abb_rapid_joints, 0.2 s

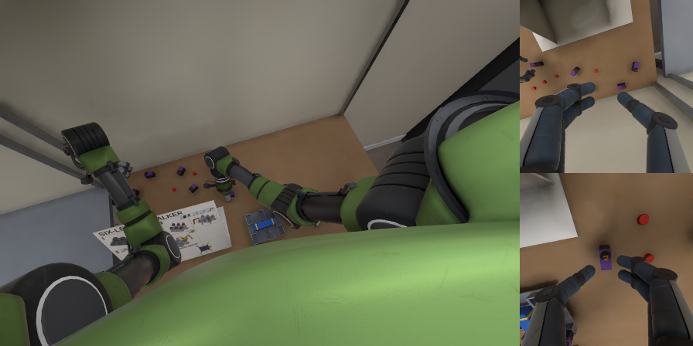R joints -32 14 64 24 -106 41, 409 30 76, 5 -1 -100, 99 -13 5, 31, tips 0 -25 145, 12 23 146, -12 24 146. L joints 12 10 112 -30 -97 -135, 510 361 325, -2 -4 -100, 40 92 -5, 31, tips 0 25 146, 12 -24 147, -12 -24 147. Torso joints 845. Base. Camera 88 -16 1006, 36 -12 -93, -32 -95 0
T_ROB_R: MoveAbsJ [-32.2,14.1,63.7,23.6,-106.2,40.6], vmax, fine, tool0;
T_ROB_R: g_MoveTo 30.8;
T_ROB_R: Set_thumb [0.0,-24.5,145.1];
T_ROB_R: Set_index [11.5,23.0,146.4];
T_ROB_R: Set_middle [-11.5,23.7,146.3];
T_ROB_L: MoveAbsJ [11.8,9.8,112.1,-29.9,-96.9,-135.4], vmax, fine, tool0;
T_ROB_L: g_MoveTo 31.2;
T_ROB_L: Set_thumb [0.0,24.6,145.7];
T_ROB_L: Set_index [11.5,-23.6,146.6];
T_ROB_L: Set_middle [-11.5,-23.6,146.6];
Set_torso [845.0];
Set_base [0.0,0.0,0.0];

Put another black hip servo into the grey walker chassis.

T_ROB_R: MoveAbsJ [-32.2,14.3,62.5,23.6,-105.1,39.9], vmax, fine, tool0;
T_ROB_R: g_MoveTo 30.4;
T_ROB_R: Set_thumb [0.0,-24.6,145.1];
T_ROB_R: Set_index [11.5,23.1,146.3];
T_ROB_R: Set_middle [-11.5,22.9,146.2];
T_ROB_L: MoveAbsJ [11.8,9.9,112.0,-29.9,-96.9,-135.4], vmax, fine, tool0;
T_ROB_L: g_MoveTo 31.3;
T_ROB_L: Set_thumb [0.0,24.5,145.8];
T_ROB_L: Set_index [11.5,-23.0,147.0];
T_ROB_L: Set_middle [-11.5,-23.0,147.0];
Set_base [0.1,0.0,0.0];
